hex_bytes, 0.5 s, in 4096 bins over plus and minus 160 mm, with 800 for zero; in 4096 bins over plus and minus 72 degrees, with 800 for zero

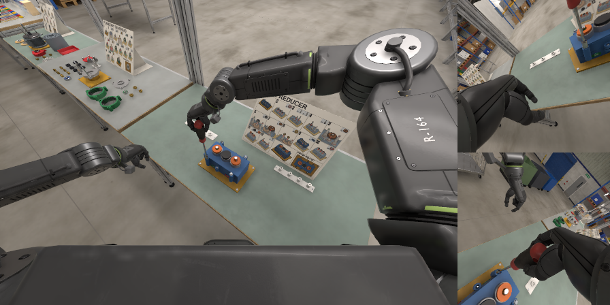R -101 407 375, 2 100 1, -96 2 28, 23, tips 12 22 104, 21 58 105, 6 56 104, -8 34 52, -18 33 47. L -322 509 296, 0 100 0, -17 0 -99, 10, tips 13 -24 105, 13 -56 106, 5 -37 62, -9 -34 55, -18 -33 50. Base. Head 0 56. Camera 1551, 0 83 56, 100 0 0

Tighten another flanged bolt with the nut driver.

7FF8067FF805808D93E7A8078018057FC7F38057F77EE8078018067DE8008077DD8007FF801800800800E16800800800800800800800800800800800800800800800800800800800800
